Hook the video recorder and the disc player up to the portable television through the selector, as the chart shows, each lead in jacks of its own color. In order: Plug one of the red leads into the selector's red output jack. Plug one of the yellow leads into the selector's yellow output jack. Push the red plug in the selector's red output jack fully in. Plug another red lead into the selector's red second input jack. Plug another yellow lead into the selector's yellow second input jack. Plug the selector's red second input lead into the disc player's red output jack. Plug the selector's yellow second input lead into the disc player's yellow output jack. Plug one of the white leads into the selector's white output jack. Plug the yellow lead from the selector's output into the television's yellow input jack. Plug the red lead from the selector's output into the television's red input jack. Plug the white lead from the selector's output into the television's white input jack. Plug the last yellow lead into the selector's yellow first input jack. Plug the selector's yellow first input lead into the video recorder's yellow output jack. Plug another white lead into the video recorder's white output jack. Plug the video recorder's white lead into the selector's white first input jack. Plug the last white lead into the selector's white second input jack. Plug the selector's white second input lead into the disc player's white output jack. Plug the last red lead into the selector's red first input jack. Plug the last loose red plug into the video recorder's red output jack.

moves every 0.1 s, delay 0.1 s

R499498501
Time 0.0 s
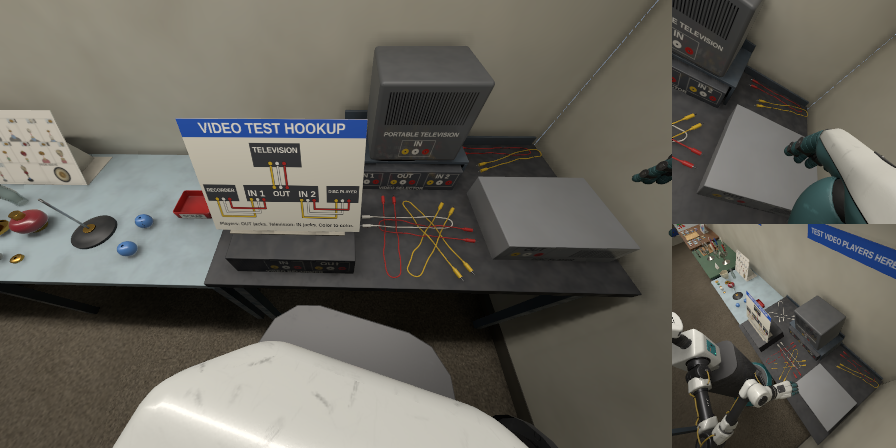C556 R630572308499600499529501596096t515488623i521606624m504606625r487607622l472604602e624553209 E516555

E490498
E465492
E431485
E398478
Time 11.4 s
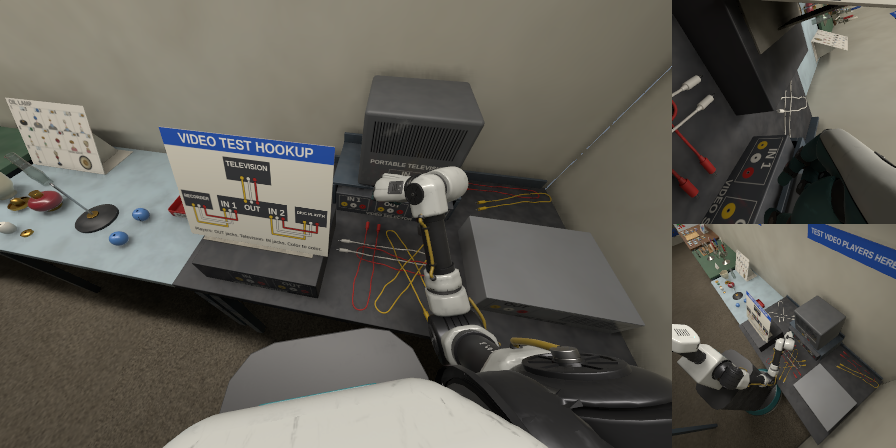C553 R537629368513583555402501522014t515526624i515567626m506544575r490540566l478539559e561626273 E491552

R501547496507500498500
R501543496506501498500
R500537496506501499500
R500527497505500499500
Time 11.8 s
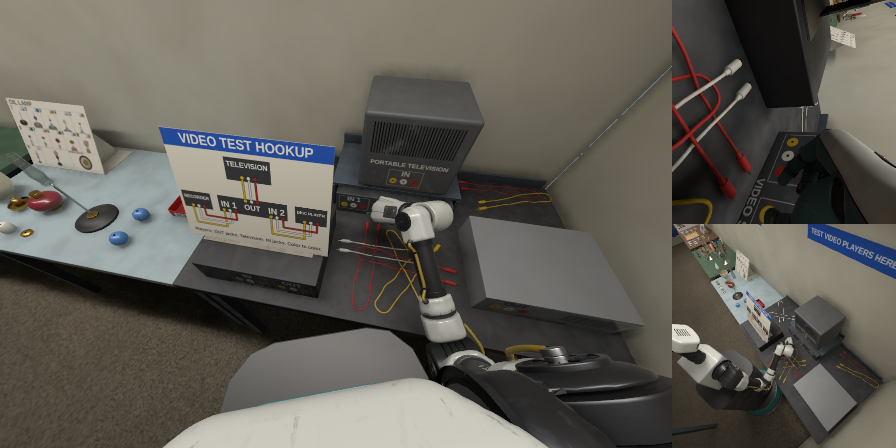C553 R538647367515578561403501522014t515526624i515567626m506544575r490540566l478539559e558630260 E491552

R499519497503500499500
R499509499
hold
hold
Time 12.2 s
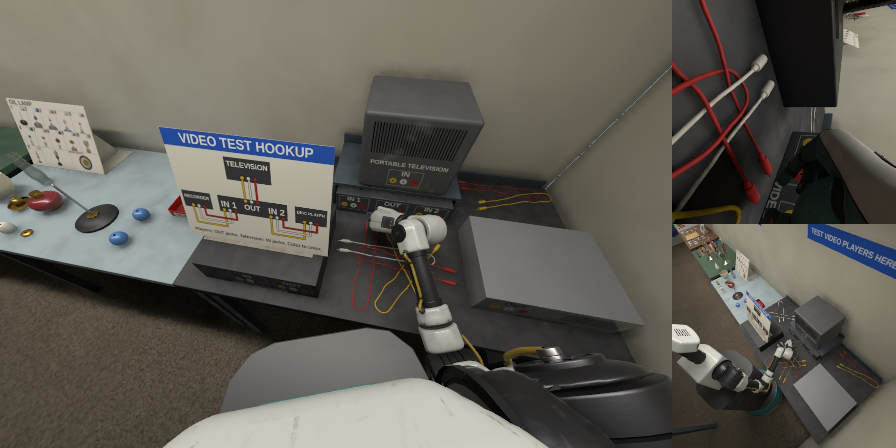C553 R538654366516575564403501522014t515526624i515567626m506544575r490540566l478539559e557632255 E491552

hold
hold
hold
R499498500
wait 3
R500506501t500501500i500499500
R500513502501501500500
R500518503t500501500
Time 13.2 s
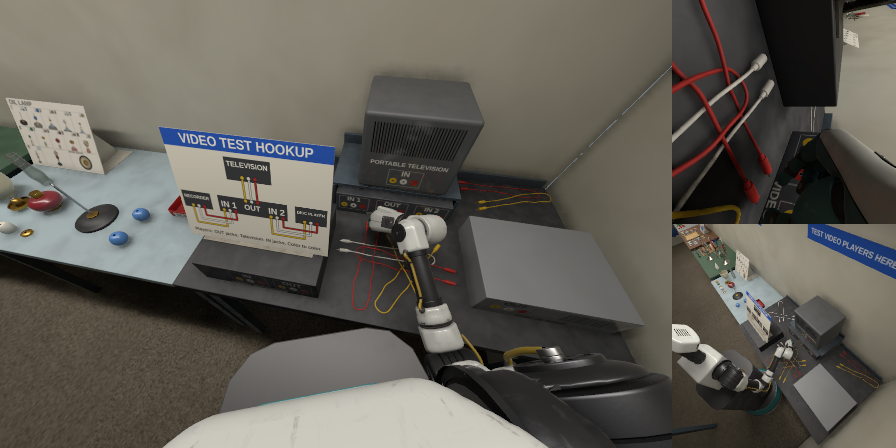C553 R538655367516575564403501522014t515527624i515567626m506544575r490540566l478539559e557632255 E491552

R499517502
R499511501
hold
hold
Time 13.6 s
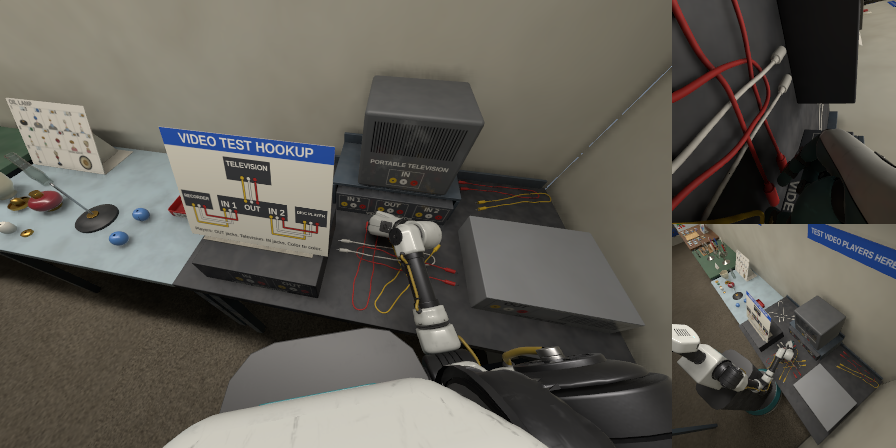C553 R538662368516575564403501523013t515528624i515566626m506544575r490540566l478539559e556632255 E491552

hold
hold
hold
hold
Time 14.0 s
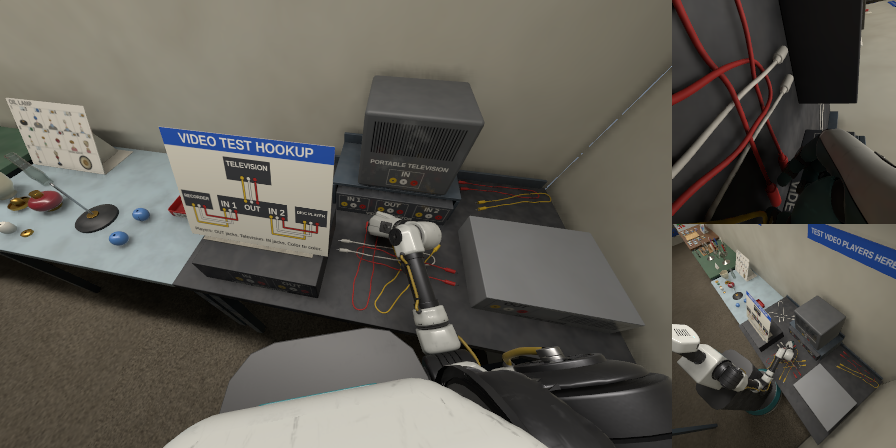C553 R538662368516575564403501523013t515528624i515566626m506544575r490540566l478539559e556632255 E491552

R500500500
hold
R499500500500500501500
R499500500
R499502499
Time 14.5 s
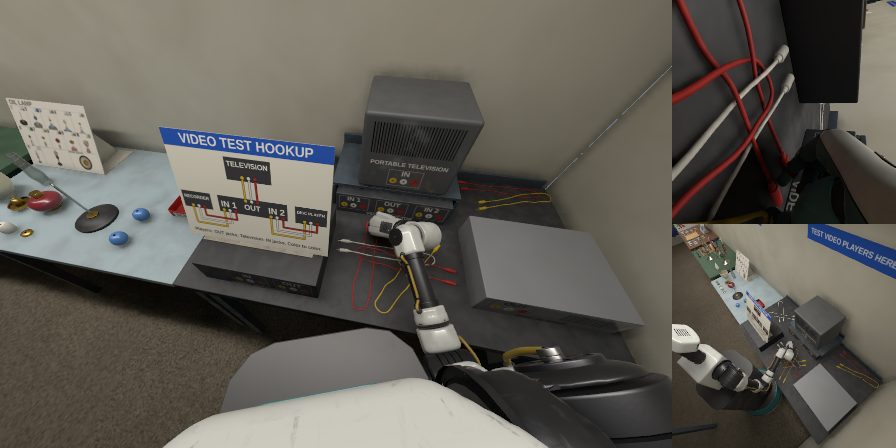C553 R538662368516575564403500523013t515528624i515566626m506544575r490540566l478539559e556632255 E491552

R499502499
R499502499
R499499500
hold
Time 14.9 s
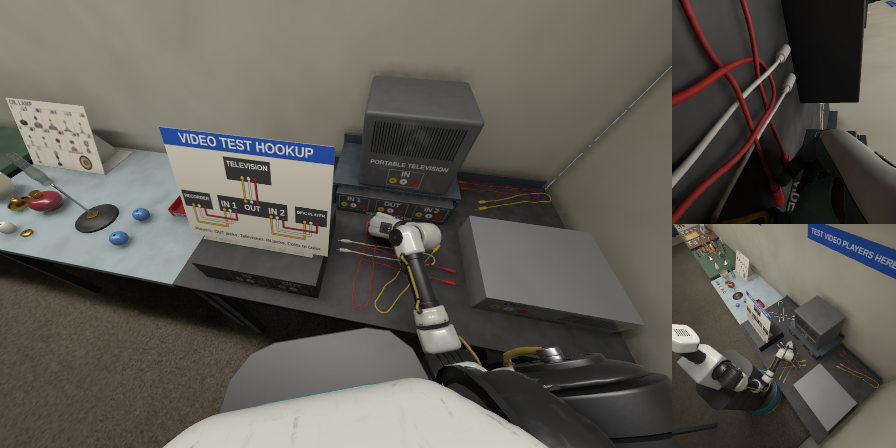C553 R538663368515575565403500523013t514528624i515566625m506544575r490540566l478539559e556632255 E491552

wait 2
R499499499
Ri499500500
hold
Rt501501500i500498500
Rt501505500i501494500
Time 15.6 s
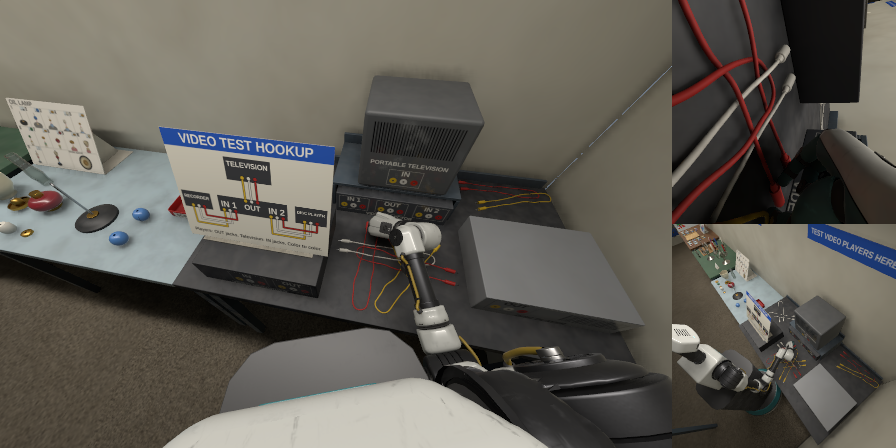C553 R538663368515575564403500523013t514528624i515566626m506544575r490540566l478539559e556632255 E491552

hold
Rt501505500i501494500
R499499500t500505500i501494500
Rt500505500i501493500
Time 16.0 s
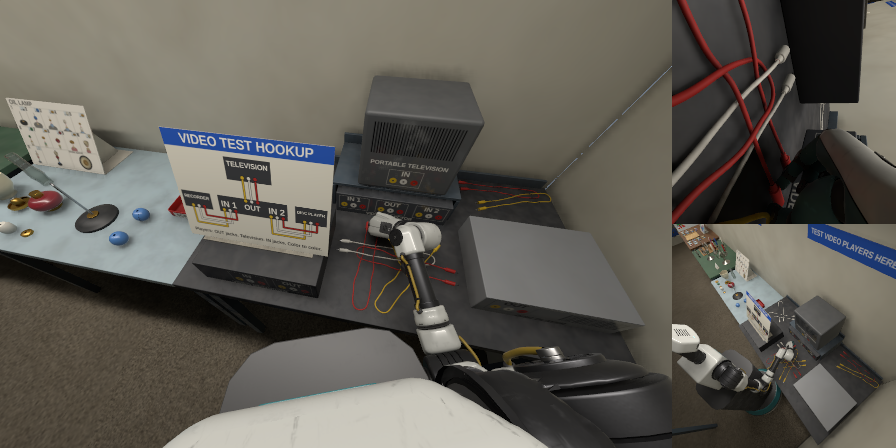C553 R538663368515575565403500523006t515532624i516561626m506544575r490540566l478539559e556632255 E491552

Rt500505500i501492499
Rt500504498i501493497m500500499r500500499
Rt501513495i502485494m500500497r500500497l501501498
Rt502521492i504479491
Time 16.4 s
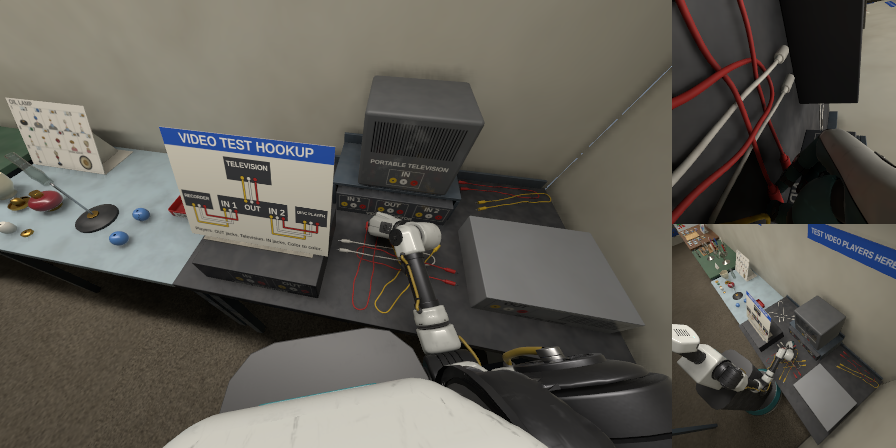C553 R538663368515575565403500523002t515534625i516558626m506544574r490540566l478539559e556632255 E491552

Rt502522492i504479491m500500497r500500497l501501497
R499498499t503526489i505474488m500500497r500500497
R499494500t506536481i508464479m500500497r500500497l500500498
R499489500t505533483i507467481m500500497r500500497l500500498
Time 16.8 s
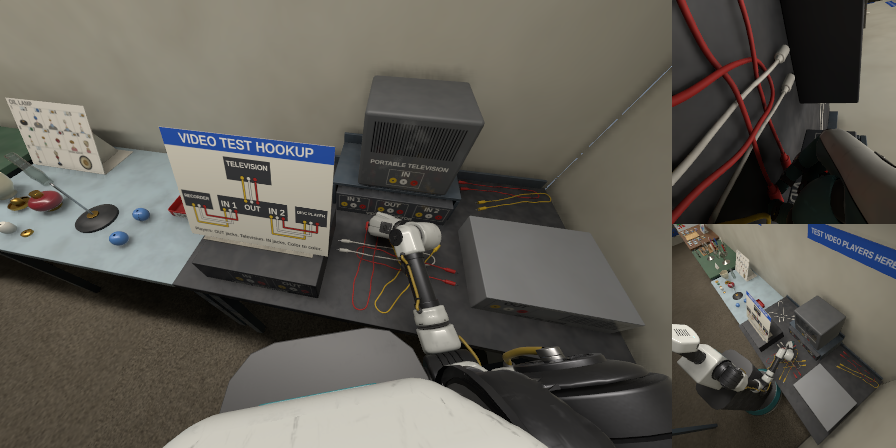C553 R538663368515575564403500523000t515536624i516556626m506544570r490541562l479540556e556632255 E491552

R500484501t504525489i505474487m500500497r500500497l500500498
R502482500t502517494i503482493m500500497l500501498
R508483500m500500497r500501497l500501498
R514486501500499500500m500500497l500501498
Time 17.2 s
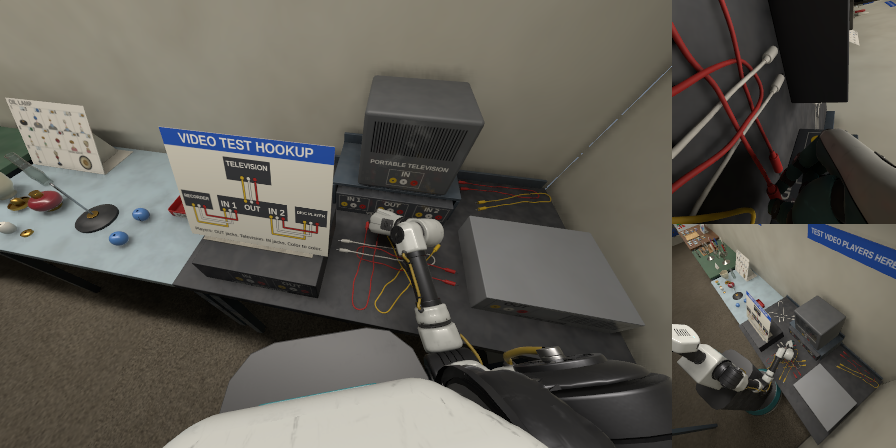C553 R538658368515575564403500523000t515536624i516556626m506544567r490540559l479540553e557632256 E491552

R519491501m500500497l500501498
R520495501500499499500m500501498r500501499
R521496500500499499500
R520497500500498500500
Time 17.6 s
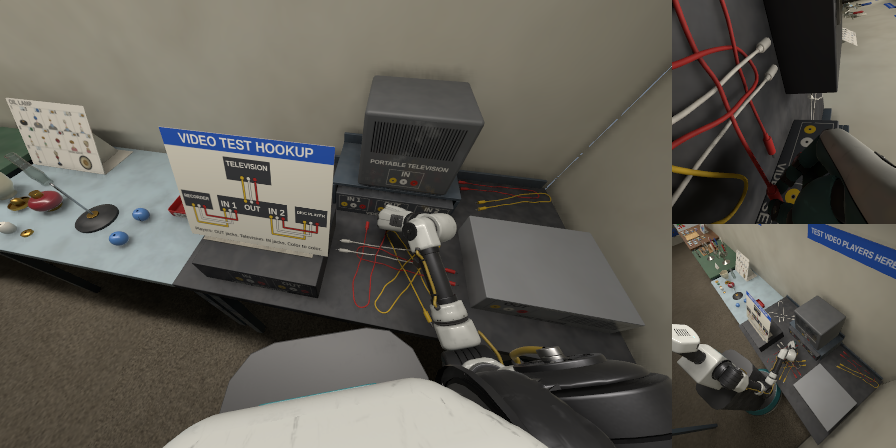C553 R545654369515575564403500522000t515536624i516556626m506545563r490542557l478542551e566629256 E491552

R518496500r499501499
R515497500500499500500
R511497500
R507498500
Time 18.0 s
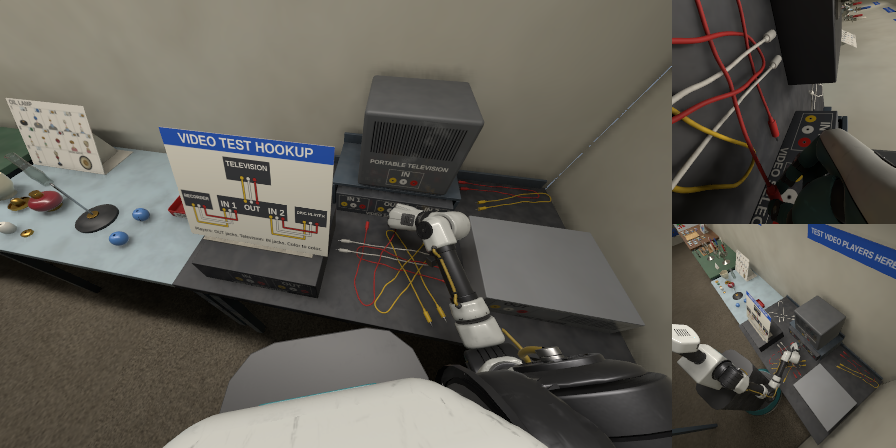C553 R552654369514575565402500520000t515536624i516556626m506545563r490543556l478542551e576626257 E491552

R503498500
hold
hold
hold
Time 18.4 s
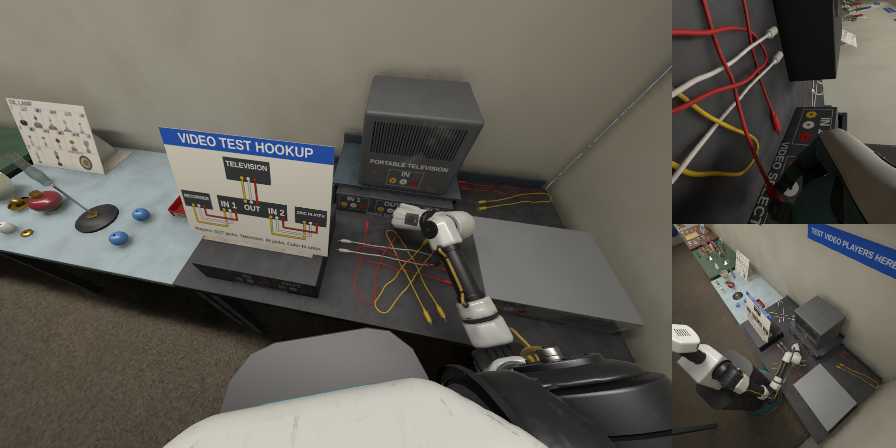C553 R555653369514575565402500520000t515536624i516556626m506545563r490543556l478542551e579624257 E491552

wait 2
R499498501
R499498502499499500500
R499498502
R500498502498499500500
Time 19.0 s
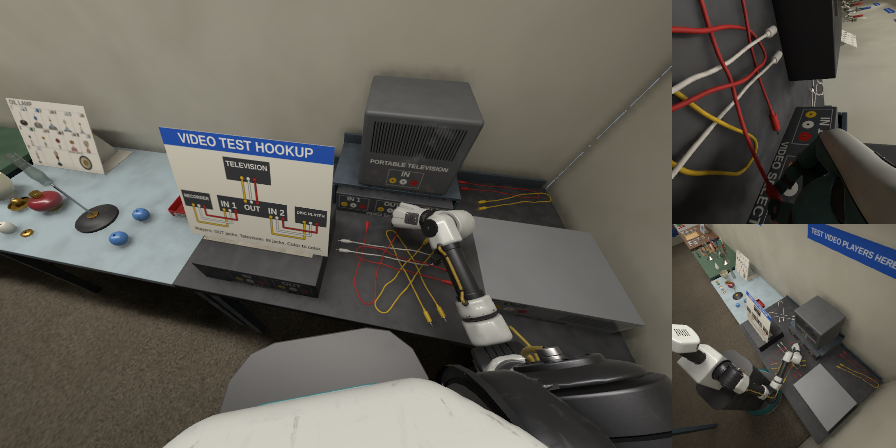C553 R555653370513575564402500520000t515536624i516556626m506545563r490543556l478542551e578624257 E491552

R500498502
R500498503499500500500
R500498503499500500500
R500498503
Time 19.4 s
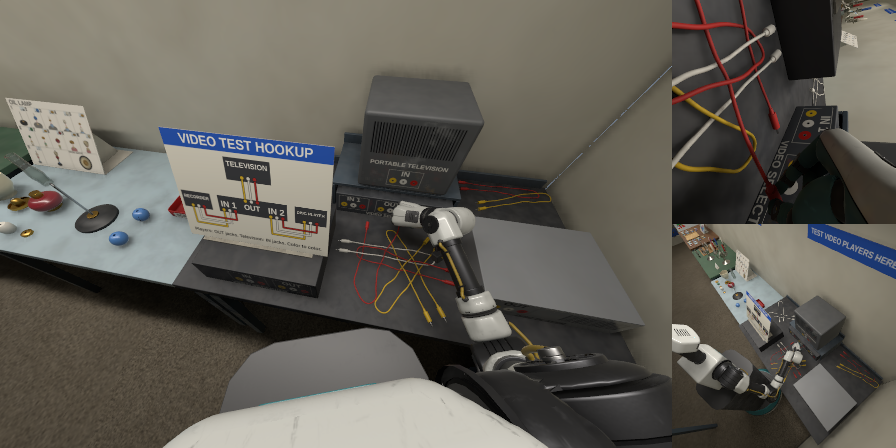C553 R555653371513577563402501519000t515536624i516556626m506545563r490543556l478542551e578624259 E491552

R500498503
R499499503
R499499503
R500498503
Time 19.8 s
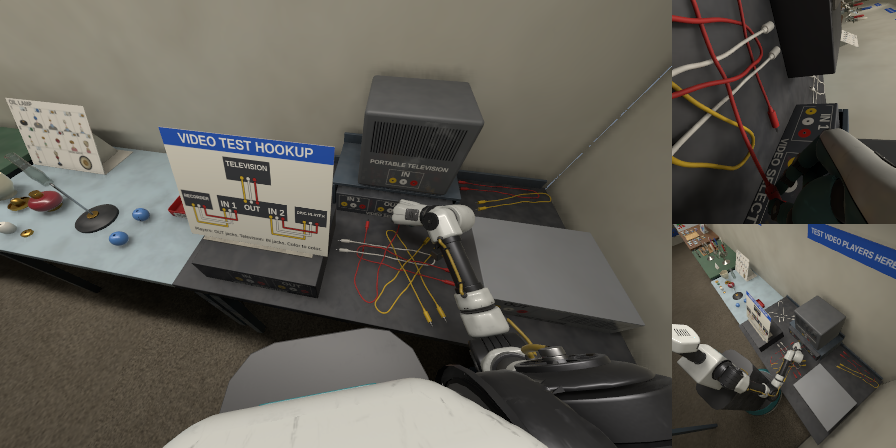C553 R555653372513577563402501519000t515536624i516556626m506545563r490543556l478542551e578624261 E491552

R500498503
R500498503
R499498503t503518493
R500498503
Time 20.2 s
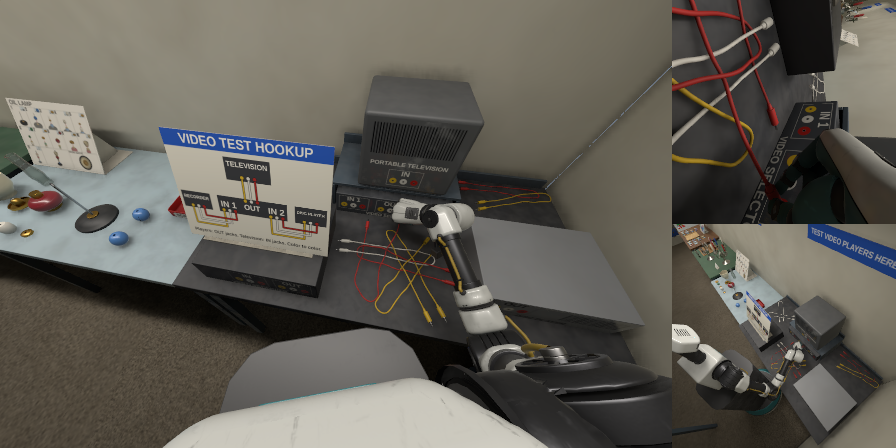C553 R555653373513577562402501519000t515536624i516556626m506545563r490543556l478542551e577624262 E491552

R500499504t503521491i504479490
R501499504t503525489i505475488
R499499500t503528487i506472485
Rt503532484i506469482
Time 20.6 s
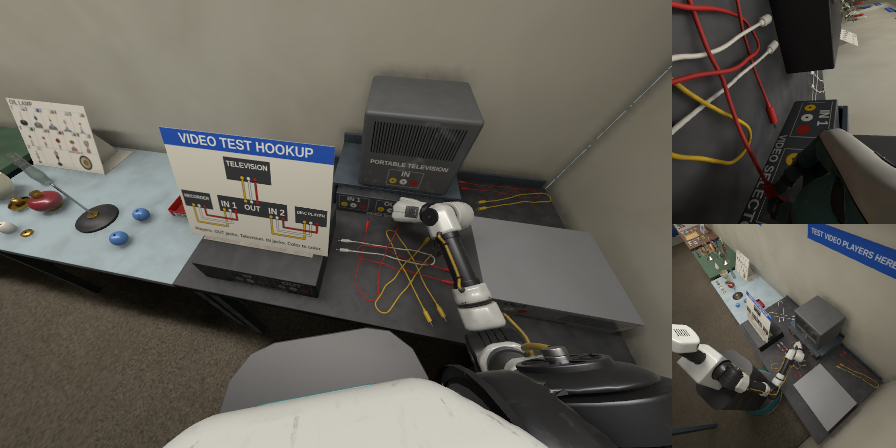C553 R556653375512577562402500519000t516537624i516555625m506545563r490543556l478542551e577624264 E491552

Rt503524488i505475485
Rt503521490i505477488
Rt502516493i503482491m500500501r500500501l501500501
Rt502511496i502486494m500499502r500500502l501499502
R499498500500500500500t501506498i501491497m500499503r500499503
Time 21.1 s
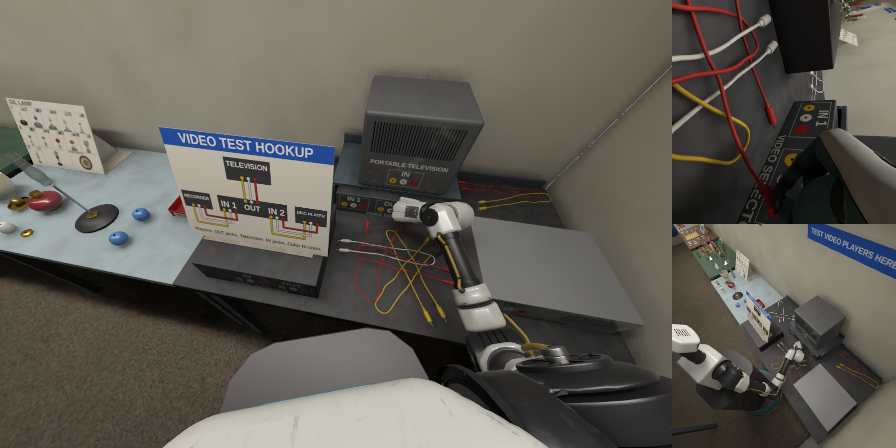C553 R555653374513577563402500519000t515542622i517551624m506545563r490543556l478542551e577624263 E491552

Rt501501500i501496499m500499503r500499503l500499503
Rt501502500m500499504r500499503l500499503
Rr500499503
Rm500500503l501499502
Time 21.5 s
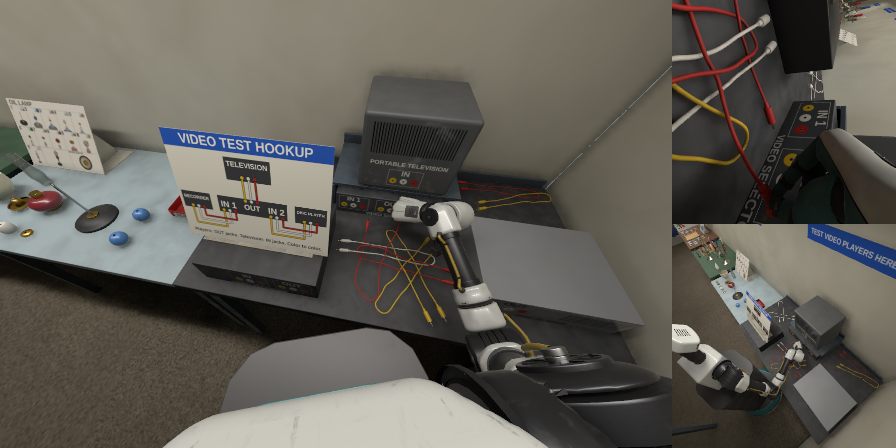C553 R555652374513577563402500519000t515540623i517551625m506543568r490541561l478540555e577624263 E491552

hold
Rr500500501
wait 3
Rt500498500i499502500m500500502r500500501l500500501
Rt500491501i498510501m500500503r500500502l500500502
Rt500488501i498514501m500500504r500500502
R499498500t500490501i499512501m500500502r500500502l500500502
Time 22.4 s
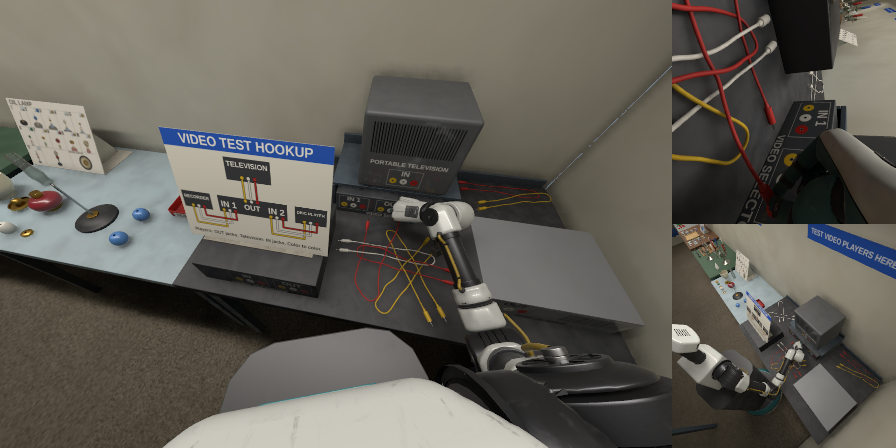C553 R555653374513577563402500519000t515537624i516555625m506544572r490541564l479539557e577624263 E491552

hold
Ri500502500
hold
hold
hold
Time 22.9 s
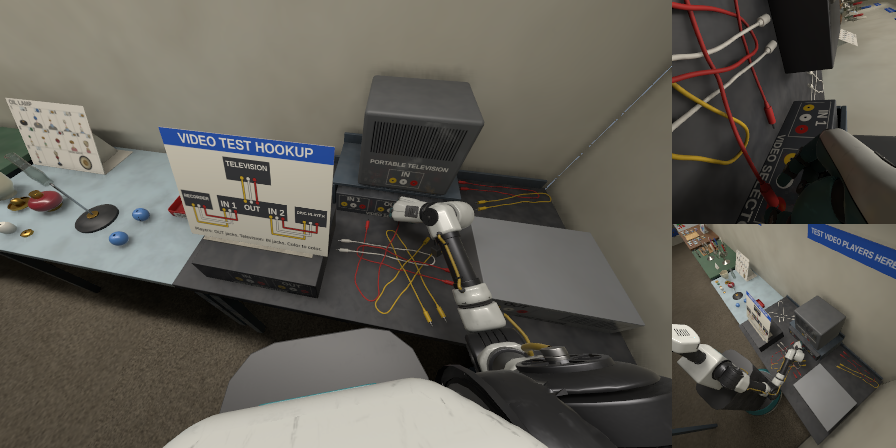C553 R555652374513577563402500519013t515527625i515566626m506544574r490541565l479539559e577624263 E491552

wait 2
R500501498
R501503497
R501504497
R500504498501501500500
R500504498
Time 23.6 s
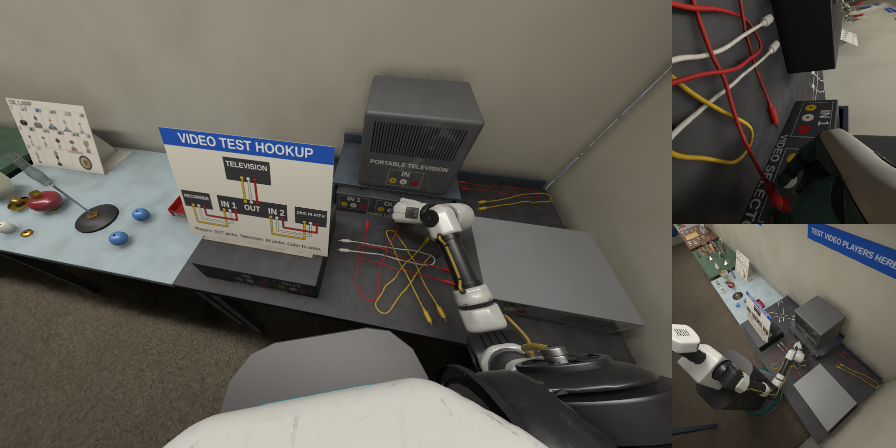C553 R556654374513577563402500519013t515527625i515566626m506544574r490541565l479539559e577624263 E491552

R500504498501500499500
R500502499501500499500
hold
R499500499501500500500
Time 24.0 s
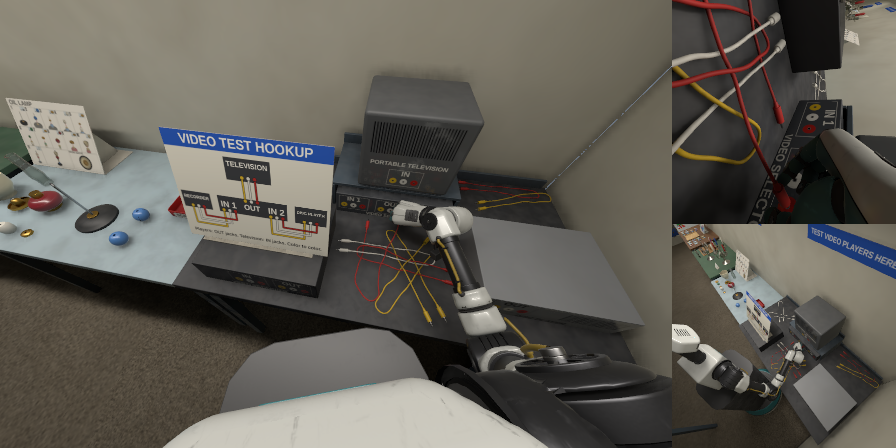C553 R556656374513576564402501520013t515527625i515566626m506544574r490541565l479539559e577624261 E491552

hold
hold
hold
R499496501
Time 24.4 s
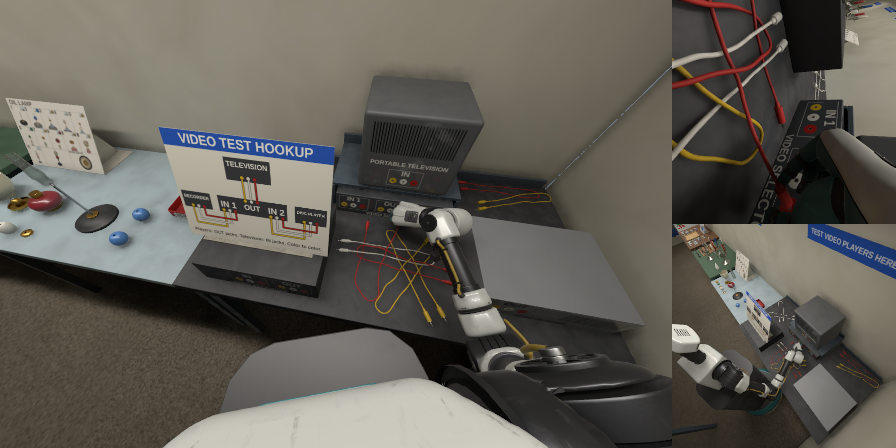C553 R556656373513575564402500520013t515527625i515566626m506544574r490541565l479539559e577624261 E491552

R499495502501500500500
hold
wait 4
R500499499
hold
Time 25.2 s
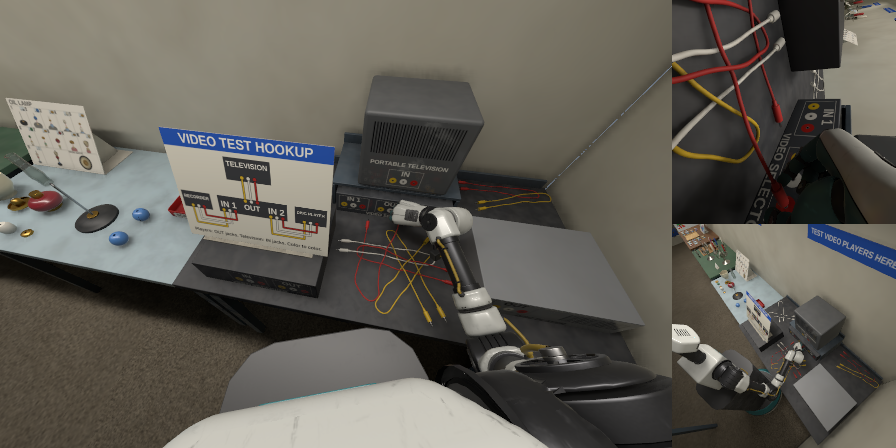C553 R556655374513575565402500520013t515527625i515566626m506544574r490541565l479539559e577624261 E491552

hold
hold
Rt500506500i500495500
hold
Rt500506500i500494500
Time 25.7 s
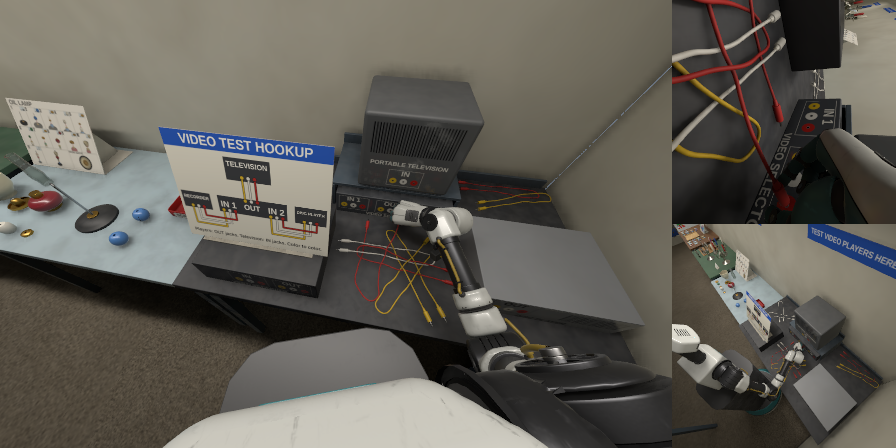C553 R556655374513575565402500520009t515530625i515563626m506544574r490541565l479539559e577624261 E491552

Rt500505500i501494500
Rt500505500i500499500
Rt500505500
Rt500507498i501490497
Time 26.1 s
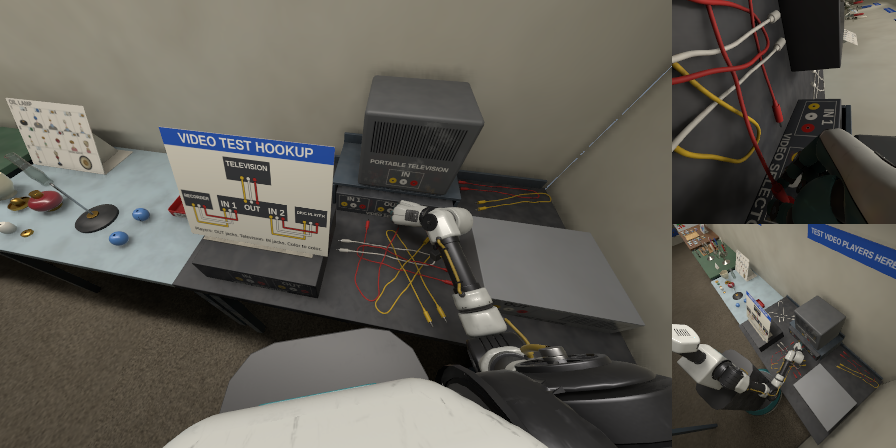C553 R556655374513575565402500520001t515536625i516560626m506544574r490541565l479539559e577624261 E491552

Rt502517493i504477492m500500497r500500498l500500498
Rt503526487i506468485r500500497l501500497
Rt504528486m500500497r500500497
Rt504530486i505470485m500500497r500500497l501501498
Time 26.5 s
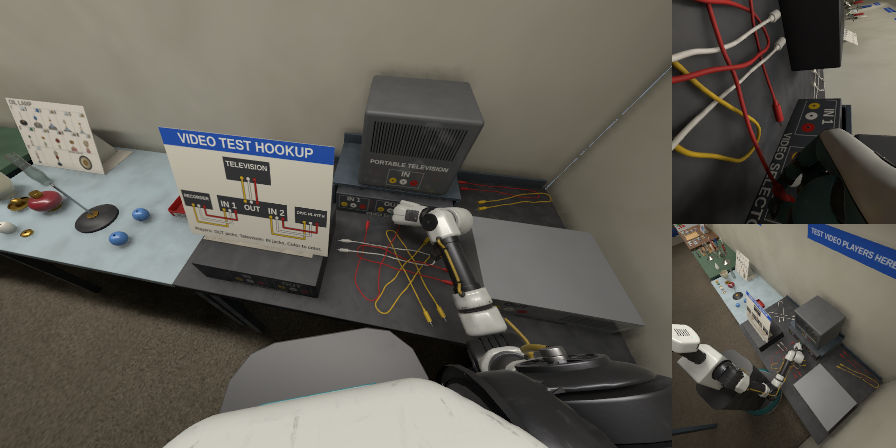C553 R556656374513575565402500520000t515539624i517555625m506544571r490541563l479539557e577624261 E491552

Rt503521490i504480490m500500497r500500497l500500498
Rt502513495i502488495m500500497l500500498
Rm500500497r500501497l500500498
Rm500500497l500501498
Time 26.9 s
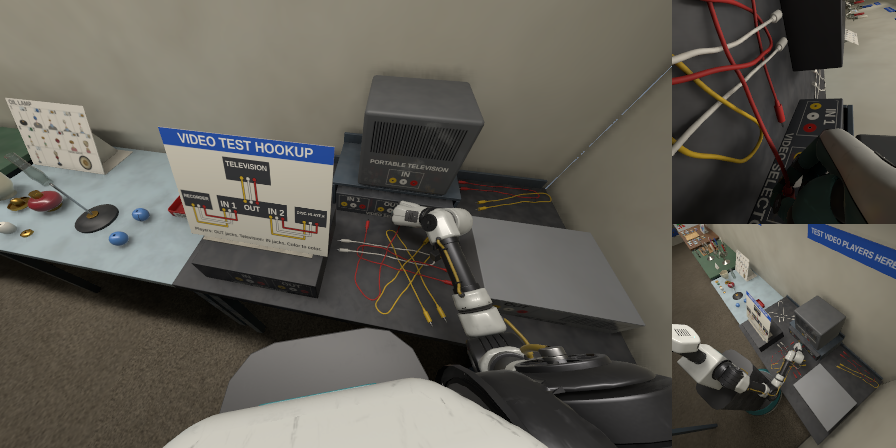C553 R556656374513575565402500520000t516542623i518551624m506544568r490541560l479540554e577624261 E491552

Rm500500497r500501497l500501498
Ri501487494m500500497l500501498
Rm500501498r500501498
Rl500501499
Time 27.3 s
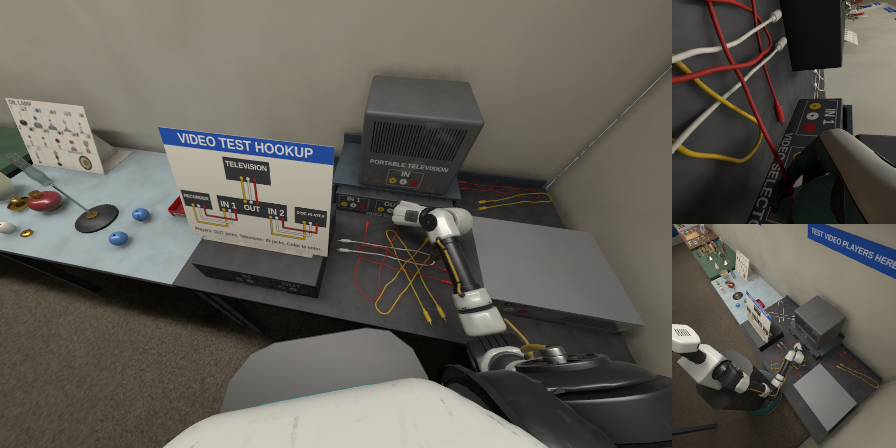C553 R556656374513575565402500520000t516542623i517551624m507544564r490542557l478541552e577624261 E491552

Rt501518492i503483492m500501499r500501499
Rt501509497i502491497
Rt500499500i499500500m500499500r500499500l500499500
Rt500498500i499502500
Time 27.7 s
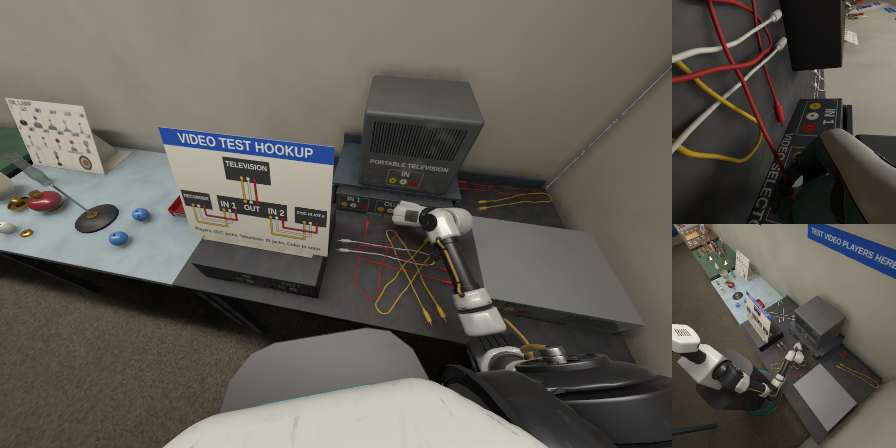C553 R556656374513575565402500520000t517542623i518551624m507545563r490543556l478542551e577624261 E491552

Rt499496500i499504500
Rt499491500i499510500m500500502r500499502l500500501
Rt498488501i498512500m500500504r500499504l501499503
Rt498489501i498512500r499501505
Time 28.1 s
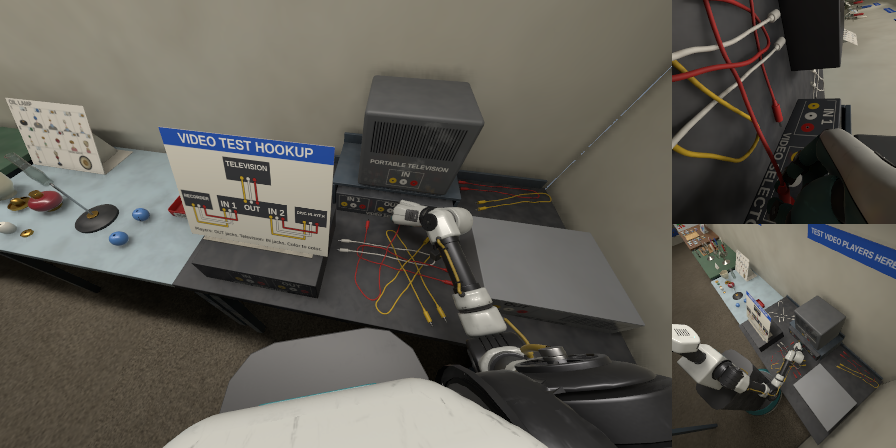C553 R556655374513575565402500520003t516534623i516560625m507544564r490541557l478541552e577624261 E491552

Rt499496501i499506501m500499507r500500506l501499505
Ri500500501l500499504
Rm500501504r500499503l500499504
Rm500500502r500500502l500500502
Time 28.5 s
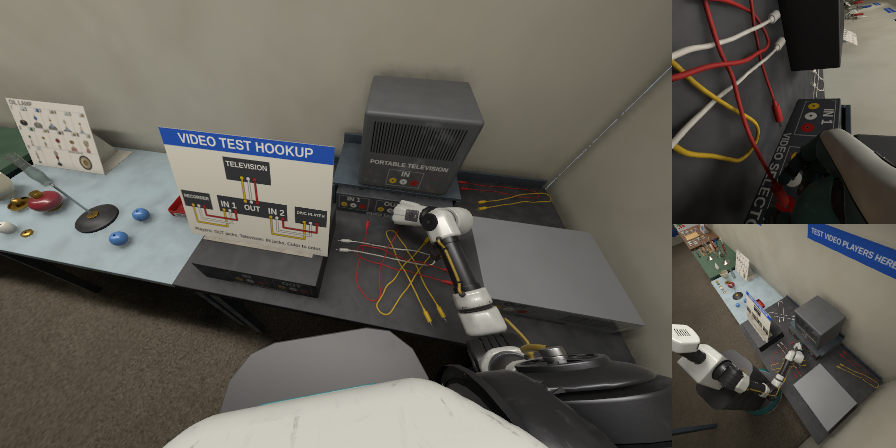C553 R556655374513575565402500520013t515527624i515567626m507543571r490541564l479539557e577624261 E491552

Rm499500502r500500502l500500502
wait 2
R499498499
R498497499
R498497500
R498497500
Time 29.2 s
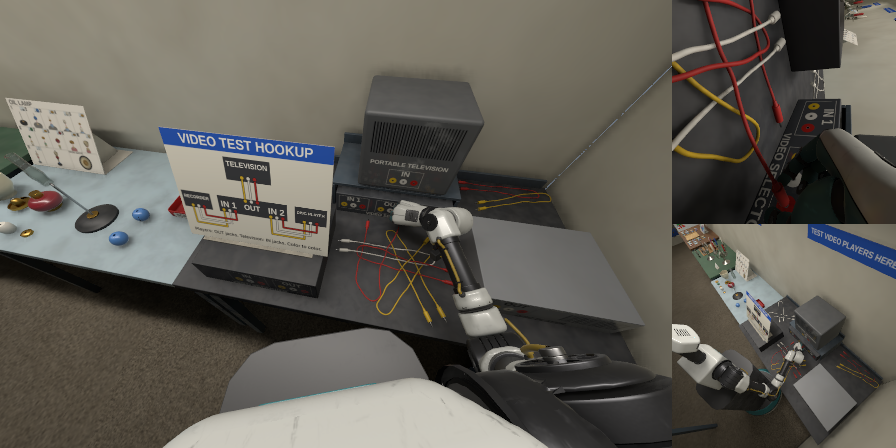C553 R556655374513575565402500520012t515528624i515566626m506543573r490540566l478539560e577624261 E491552

hold
hold
Rt500505500i500494500
hold
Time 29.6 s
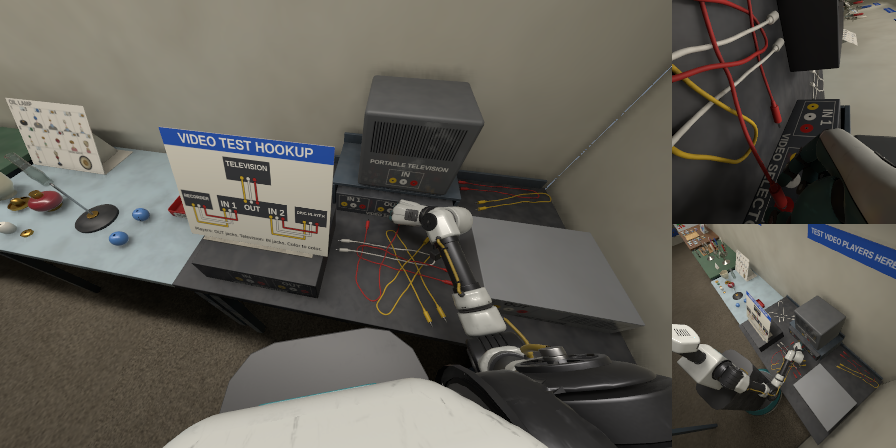C553 R556655374513575565402500520012t515528624i515566626m506543573r490540566l478539560e577624261 E491552

Rt500505500i500493500
Rt500505500i501494500m500500501
Rt500505500i501493500
Rt500501500i500497499
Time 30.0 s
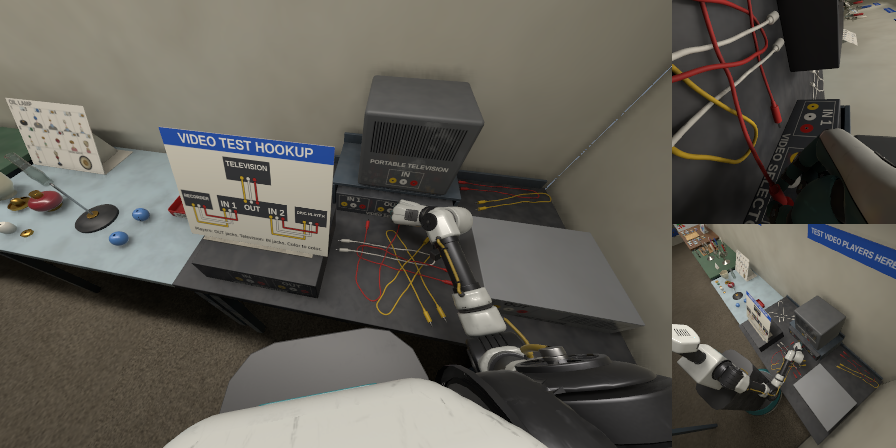C553 R556655374513575565402500520002t515534625i516559626m506543574r490540566l478539560e577624261 E491552

Rt500505498i501493497m500500499r500500499l500500499
Rt501509497i502489496m500500497r500500497l501500497
Rt501511496i502489496
Rm500500497r500500497l501501497
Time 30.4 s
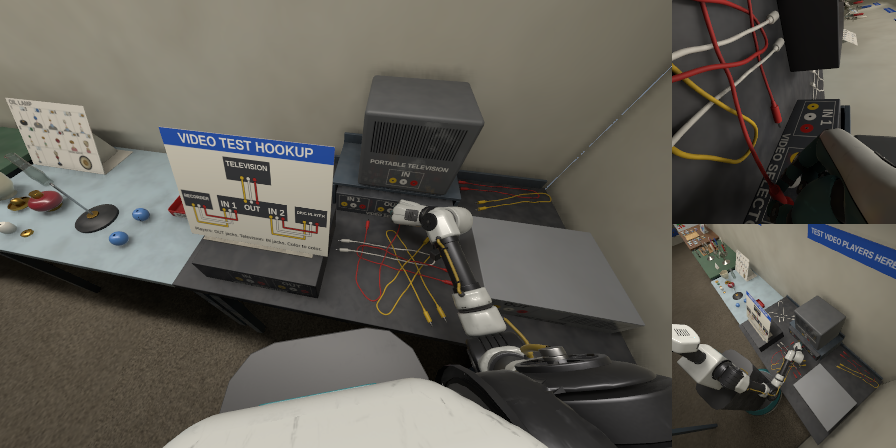C553 R556655374513575565402500520001t515534624i516557626m506543572r490540564l479539558e577624261 E491552

Rm501500497r500500497l501501497
Rm501500497r500500497
Rm500500497r500500497l500500498
hold
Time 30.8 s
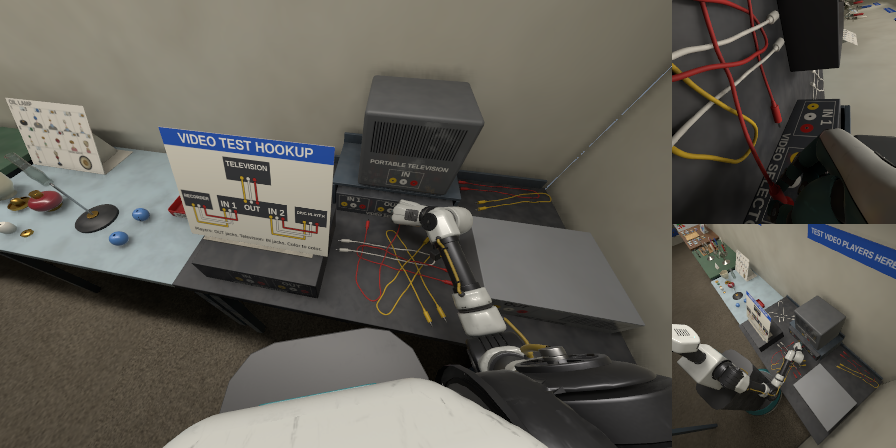C553 R556655374513575565402500520000t515535624i516557626m507543568r490540560l479540554e577624261 E491552

Rt502510497m500500497r500501497l500500498
R499498499t502511497i502488496m500500497l500501498
R499498499499500500500t502514496i502486495m500500497
R499497499498500500500i502485495m500501497r499501498
R499497500496500501500l500501499
